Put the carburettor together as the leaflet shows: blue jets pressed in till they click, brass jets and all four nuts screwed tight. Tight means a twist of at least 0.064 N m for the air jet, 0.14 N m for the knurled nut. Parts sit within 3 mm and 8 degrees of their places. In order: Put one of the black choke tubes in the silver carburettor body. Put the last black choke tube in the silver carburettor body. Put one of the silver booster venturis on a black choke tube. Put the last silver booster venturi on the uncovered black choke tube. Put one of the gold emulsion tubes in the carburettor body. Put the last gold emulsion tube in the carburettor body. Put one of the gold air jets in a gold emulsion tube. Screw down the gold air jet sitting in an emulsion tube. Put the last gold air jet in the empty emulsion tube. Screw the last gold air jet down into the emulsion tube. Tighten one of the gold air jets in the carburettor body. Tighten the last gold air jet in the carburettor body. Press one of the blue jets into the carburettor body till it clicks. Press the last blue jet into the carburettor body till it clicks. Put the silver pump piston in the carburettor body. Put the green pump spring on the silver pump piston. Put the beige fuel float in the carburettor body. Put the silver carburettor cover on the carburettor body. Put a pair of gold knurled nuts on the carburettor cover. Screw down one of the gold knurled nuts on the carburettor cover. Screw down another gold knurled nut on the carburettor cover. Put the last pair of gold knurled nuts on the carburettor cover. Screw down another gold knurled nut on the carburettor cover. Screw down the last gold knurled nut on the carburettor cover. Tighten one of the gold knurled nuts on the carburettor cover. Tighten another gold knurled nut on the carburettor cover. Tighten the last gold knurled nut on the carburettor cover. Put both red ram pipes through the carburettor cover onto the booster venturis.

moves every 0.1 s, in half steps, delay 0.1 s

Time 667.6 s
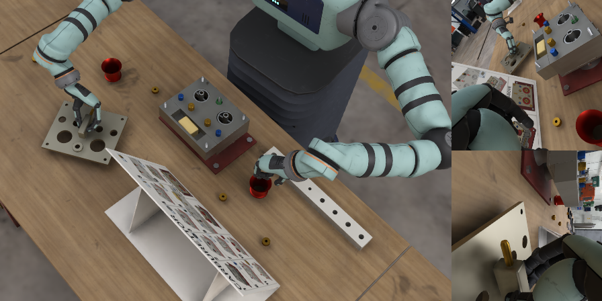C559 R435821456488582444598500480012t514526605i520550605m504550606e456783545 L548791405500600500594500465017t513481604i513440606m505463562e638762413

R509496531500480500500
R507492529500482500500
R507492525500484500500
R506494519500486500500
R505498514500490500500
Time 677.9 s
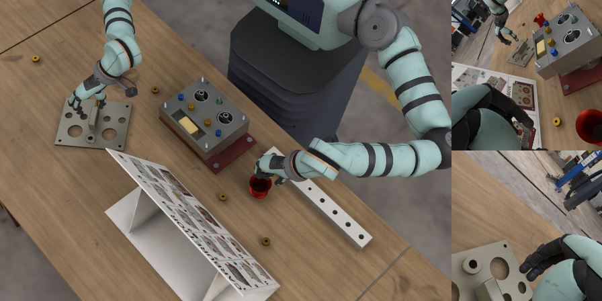C559 R438814464497600502404498473039t512513605i517565605m504565606e455781542 L548791405500600500594500465017t513481604i513440606m505463562e638762413

R500500502498534496500
R502498504498530498500
R502498502498524498500
R500500502498520500500
R500506502498514500500
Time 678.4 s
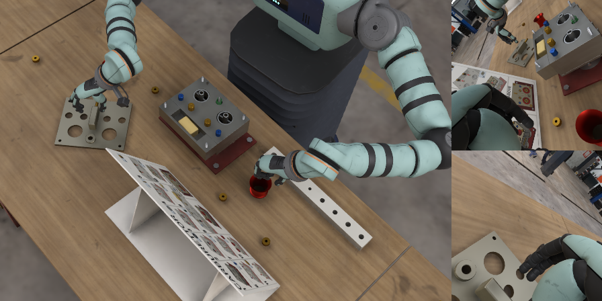C559 R439815464500600501400500501039t512513605i517565605m504565606e458783537 L548791405500600500594500465017t513481604i513440606m505463562e638762413

R500514504
R502518504500502500500
R502518502
R502512502
R500506502
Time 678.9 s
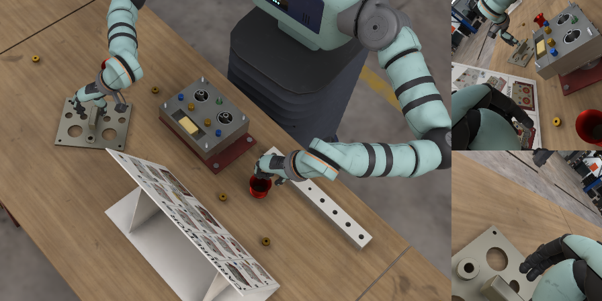C559 R439819464500600500400500506039t512513605i517565605m504565606e459785537 L548791405500600500594500465017t513481604i513440606m505463562e638762413

hold
hold
hold
R500504502t500502500i500498500m500498500
R498510502t501508499i500495499m500497499
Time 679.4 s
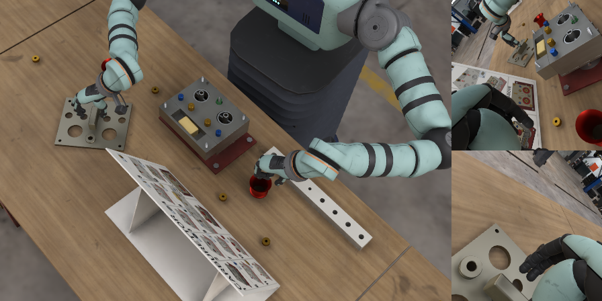C559 R438821464500600500400500506039t512514605i517565605m504565606e459785537 L548791405500600500594500465017t513481604i513440606m505463562e638762413

R496514504t500503500i500498500
R498516504t500505499i500497499m500497499
R500516502t501513497i500491499m500494499
R500514502t500502500i500499500m500500501
R500510502t500508499i500495500m500498500
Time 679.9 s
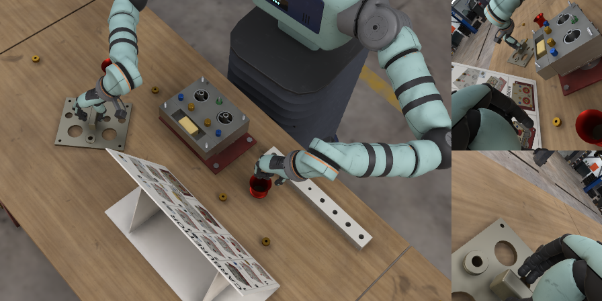C559 R438826464500600500400500506021t513524603i517557604m504559605e460787537 L548791405500600500594500465017t513481604i513440606m505463562e638762413

R500504502t499493502i500504501m500501501
R500500504t499494501
Rt500492500m500501500
Rt500497500
hold
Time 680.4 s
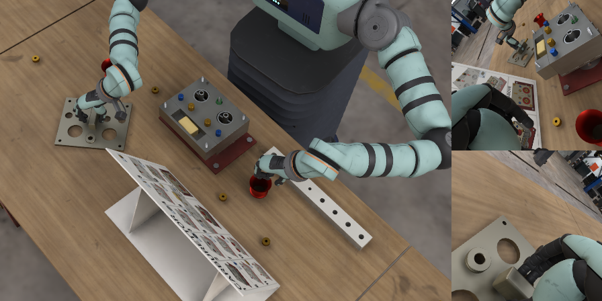C559 R438827464500600500400500506031t512517605i517561605m504561605e460787538 L548791405500600500594500465017t513481604i513440606m505463562e638762413

Rt500504500i500497500m500497500
Rt500506500i500495500m500495500
R502498502t500506500i500495500
Rt500505500i500494500m500495500
Rt500504500i500494500m500495500
R500496502t500504500i500494500m500495500
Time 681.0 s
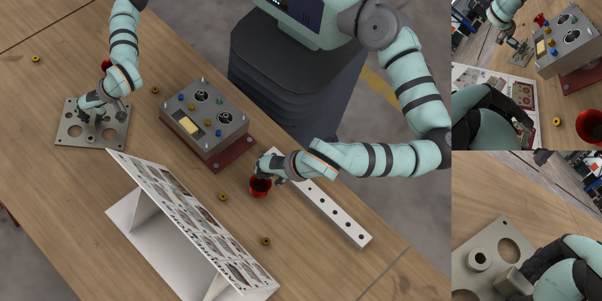C559 R438827464500600500400500506017t513524605i517553606m504554605e460787537 L548791405500600500594500465017t513481604i513440606m505463562e638762413

Rt500499500i500494500m500495500
Rt500501500i500498500m500499500
Rt501512496i500493497m500497498
Rt502523492i499487494m500495497
Rt503528488i499483492m500492496
hold
Rt503526489i500483493
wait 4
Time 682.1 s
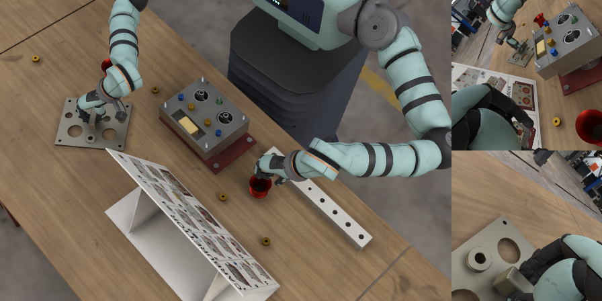C559 R438827464500600500400500506012t513526604i519550605m503551605e460787537 L548791405500600500594500465017t513481604i513440606m505463562e638762413

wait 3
R500488502
R500476502
R500462502
R501454506
R503448506500494500500
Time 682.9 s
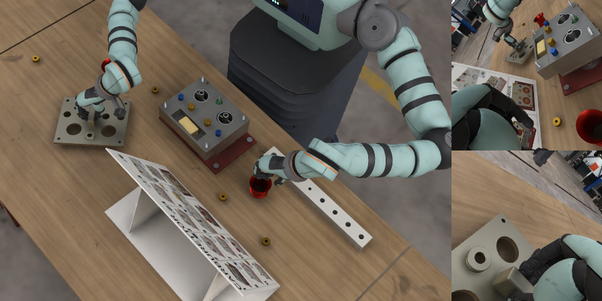C559 R438821464500600500400500506012t513526604i519550605m503552605e459786537 L548791405500600500594500465017t513481604i513440606m505463562e638762413

R502448504500486500500
R502450504500480500500e483474510
R500448502500476500500
R502446502500474500500
R504448502500474500500
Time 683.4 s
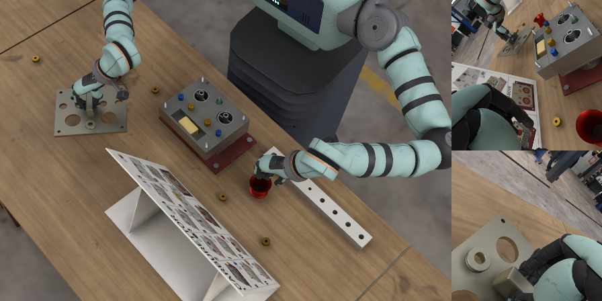C559 R438808465500600500401500487012t512526604i519550605m503552605e455780541 L548791405500600500594500465017t513481604i513440606m505463562e638762413

R508454501500474500500
R512462501500476500500
R512472501500476500500
R512478503500474500500
R512482503500474500500
